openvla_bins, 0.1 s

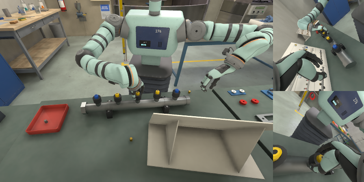R 5 23 618, 0 76 65, 51 -56 65, 29, tips 14 19 104, 20 60 105, 5 61 104. L 311 -14 536, 0 76 65, 94 -22 25, 25, tips 13 -21 105, 20 -58 106, 6 -58 106. Base. Camera 528, 0 -76 -65

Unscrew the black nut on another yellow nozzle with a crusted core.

128 128 128 128 96 101 43 128 128 128 128 127 128 128 128 128 128 128 128 128 128 128 77 128 128 128 128 128 128 128 128 128 128 128 128
